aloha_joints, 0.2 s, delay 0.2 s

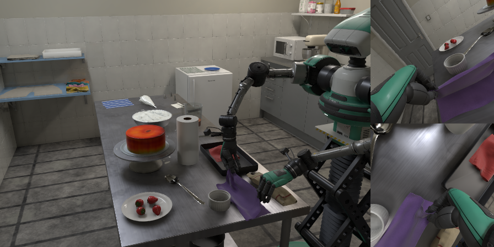R joints 96 22 -124 71 114 -59 129, 532 -73 914, -5 68 -73, -3 -73 -68, 0, tips 14 42 124, 23 49 125, 4 49 127, -12 47 121, -28 49 109. L joints 86 48 -123 112 -1 -58 118, 512 143 912, 36 -10 -93, -93 -6 -36, 0, tips 14 -40 125, 21 -49 125, 5 -48 126, -13 -47 122, -28 -49 109. Torso joints 352. Base. Camera 1100 1073 1594, -28 -90 -34, -95 30 -1
[1.501, 0.831, -2.147, 1.961, -0.017, -1.005, 2.068, 0.00, 0.014, -0.040, 0.125, 0.021, -0.049, 0.125, 0.005, -0.048, 0.126, -0.013, -0.047, 0.122, -0.028, -0.049, 0.109, 1.682, 0.390, -2.170, 1.246, 1.984, -1.036, 2.250, 0.00, 0.014, 0.042, 0.124, 0.023, 0.049, 0.125, 0.004, 0.049, 0.127, -0.012, 0.047, 0.121, -0.028, 0.049, 0.109, 0.352, 0.000, 0.000, 0.000]

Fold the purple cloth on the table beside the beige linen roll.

[1.432, 0.808, -2.162, 1.943, -0.098, -1.051, 2.104, 0.00, 0.017, -0.061, 0.117, 0.020, -0.038, 0.121, 0.005, -0.043, 0.123, -0.013, -0.047, 0.122, -0.028, -0.050, 0.109, 1.663, 0.396, -2.182, 1.329, 1.836, -0.982, 2.367, 0.00, 0.017, 0.059, 0.117, 0.020, 0.038, 0.121, 0.004, 0.042, 0.123, -0.012, 0.047, 0.122, -0.028, 0.050, 0.109, 0.352, 0.000, 0.000, 0.000]
